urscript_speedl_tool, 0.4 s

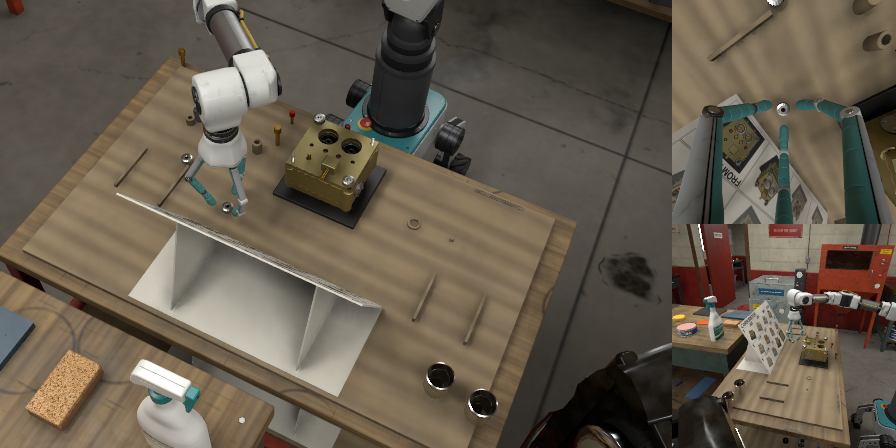R -130 1204 861, 0 100 0, 100 0 7, 42, tips 0 -28 200, 24 14 200, -24 14 200. Base. Camera 1250, 5 83 56, 100 -7 0

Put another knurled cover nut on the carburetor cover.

speedl(in_tool([0.001, -0.003, 0.030, 0.00, 0.00, 0.00]), a=5)
rq_move(203)
set_thumb([0.000, 0.007, -0.001])
set_index([-0.010, -0.006, -0.002])
set_middle([0.010, -0.006, -0.001])
set_base([0.000, 0.000, 0.000])
